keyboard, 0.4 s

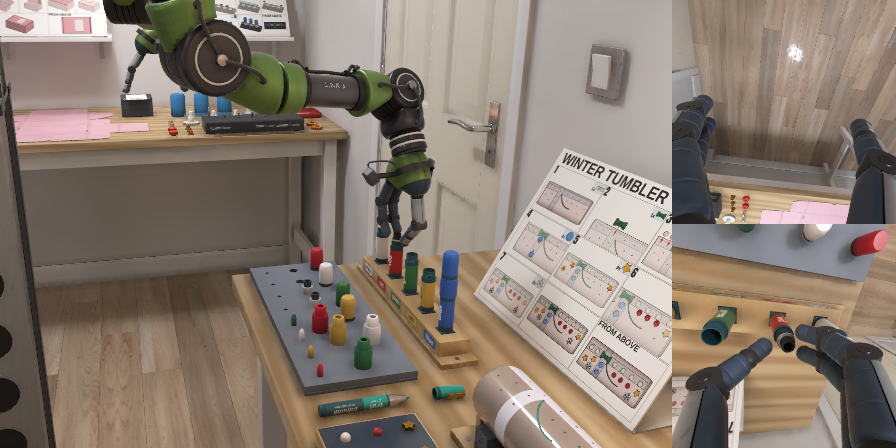R 118 415 1149, -9 98 16, -50 -18 84, 22, tips 0 -20 146, 12 19 146, -12 19 146. L -472 280 1875, 0 100 0, -93 0 -36, 126, tips 0 75 145, 12 -74 147, -12 -74 147. Base. Camera 519, 1 33 94, 100 -2 0

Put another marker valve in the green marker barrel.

R> a12 r22 s3 middle 0 -1 1
